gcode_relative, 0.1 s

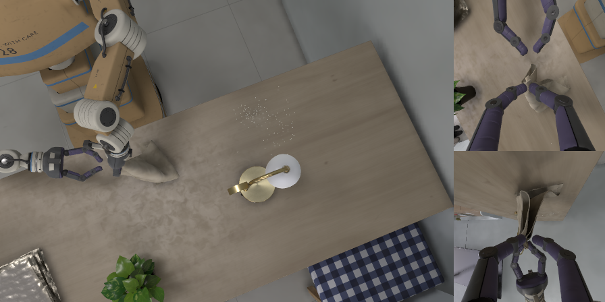R 502 63 905, 33 87 -38, -93 36 0, 10, tips 0 -14 145, 0 12 146. L 534 133 933, 8 -29 -95, -88 43 -20, 2, tips 0 7 147, 0 -11 147. Camera 772 382 1937, -16 6 -99, 36 93 0

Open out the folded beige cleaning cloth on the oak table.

T1 G91 G1 X2.0 Y4.6 Z-1.7 A0.0 B0.0 C0.0 S12.7
T2 G91 G1 X0.0 Y0.0 Z0.0 A0.0 B0.0 C0.0 S0.0
